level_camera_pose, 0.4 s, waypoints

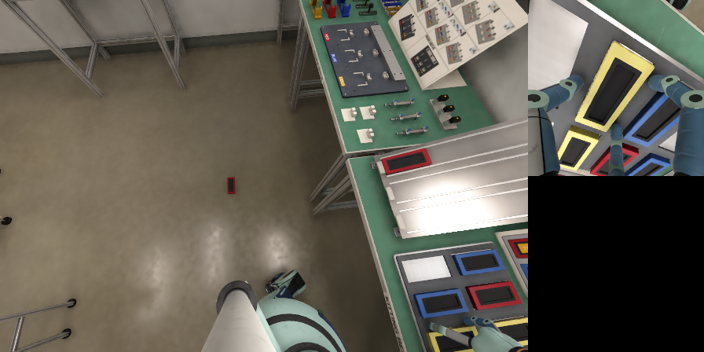R 489 654 -186, 0 100 0, -11 0 99, 94, tips 0 -55 147, 47 28 146, -47 28 147. Base. Head 60 69. Camera 1504, 0 93 36, 100 0 0
R622663203500600500489500599094t500500500i500500500m500500500 B500500500 E500500

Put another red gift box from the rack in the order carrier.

R622654205500600500489500599094t500499500 E499500
